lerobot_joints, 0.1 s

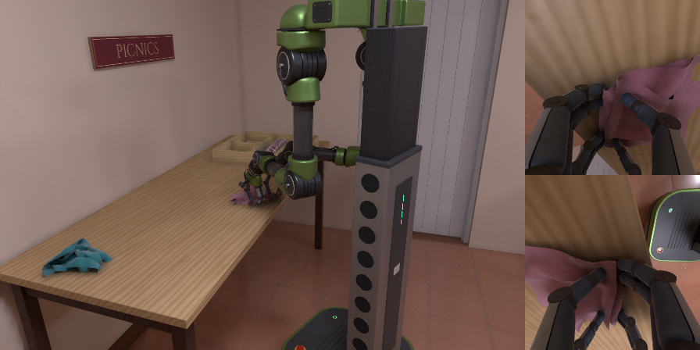R joints -25 -10 102 -15 -48 -152, 463 -61 19, 10 10 -99, -99 -7 -11, 16, tips 0 -17 146, 12 15 146, -12 17 147. L joints -25 -8 101 -14 -50 -151, 469 52 20, 8 -11 -99, 99 -6 8, 25, tips 0 22 146, 12 -21 147, -12 -20 147. Torso joints 708. Base. Camera -670 1197 726, 65 -68 -34, -73 -68 -3
{"right_j1.pos": -24.6, "right_j2.pos": -9.7, "right_j3.pos": 102.5, "right_j4.pos": -14.5, "right_j5.pos": -48.2, "right_j6.pos": -152.2, "right_grip.pos": 13, "right_thumb_x.pos": 0.0, "right_thumb_y.pos": -16.8, "right_thumb_z.pos": 145.7, "right_index_x.pos": 11.5, "right_index_y.pos": 15.5, "right_index_z.pos": 146.4, "right_middle_x.pos": -11.5, "right_middle_y.pos": 17.1, "right_middle_z.pos": 146.5, "left_j1.pos": -25.1, "left_j2.pos": -7.6, "left_j3.pos": 100.9, "left_j4.pos": -14.3, "left_j5.pos": -50.2, "left_j6.pos": -151.3, "left_grip.pos": 20, "left_thumb_x.pos": 0.0, "left_thumb_y.pos": 21.5, "left_thumb_z.pos": 145.8, "left_index_x.pos": 11.5, "left_index_y.pos": -21.3, "left_index_z.pos": 146.7, "left_middle_x.pos": -11.5, "left_middle_y.pos": -20.4, "left_middle_z.pos": 146.9, "t1.pos": 708.0, "forward.pos": 0.0, "left.pos": 0.0, "turn_left.pos": 0.0}

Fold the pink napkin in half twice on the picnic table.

{"right_j1.pos": -24.2, "right_j2.pos": -9.1, "right_j3.pos": 101.9, "right_j4.pos": -13.8, "right_j5.pos": -48.6, "right_j6.pos": -152.8, "right_grip.pos": 3, "right_thumb_x.pos": 0.0, "right_thumb_y.pos": -9.1, "right_thumb_z.pos": 142.6, "right_index_x.pos": 11.5, "right_index_y.pos": 8.5, "right_index_z.pos": 144.4, "right_middle_x.pos": -11.5, "right_middle_y.pos": 11.9, "right_middle_z.pos": 144.5, "left_j1.pos": -25.3, "left_j2.pos": -7.6, "left_j3.pos": 100.7, "left_j4.pos": -14.2, "left_j5.pos": -49.9, "left_j6.pos": -151.4, "left_grip.pos": 11, "left_thumb_x.pos": 0.0, "left_thumb_y.pos": 14.1, "left_thumb_z.pos": 143.3, "left_index_x.pos": 11.5, "left_index_y.pos": -15.8, "left_index_z.pos": 145.1, "left_middle_x.pos": -11.5, "left_middle_y.pos": -14.8, "left_middle_z.pos": 145.3, "t1.pos": 707.8, "forward.pos": 0.0, "left.pos": -0.1, "turn_left.pos": 0.0}
